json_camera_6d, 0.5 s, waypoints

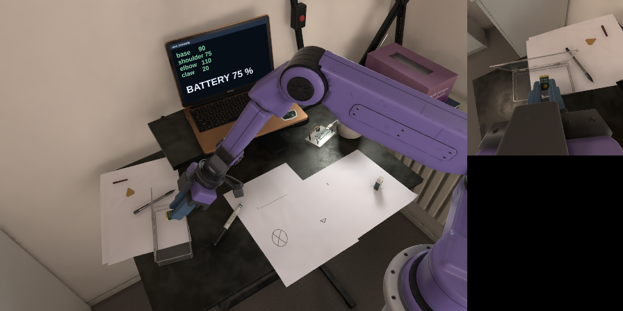R -136 132 805, -59 65 47, -23 -70 68, 18. Camera 737, -9 -68 -73
{"arm": {"position": [-0.136, 0.132, 0.805], "rotation": [-0.774, -0.294, -0.561, -0.228, -0.698, 0.679], "gripper": 0.018}}

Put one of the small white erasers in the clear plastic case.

{"arm": {"position": [-0.152, 0.161, 0.830], "rotation": [-0.774, -0.294, -0.561, -0.227, -0.698, 0.680], "gripper": 0.012}}
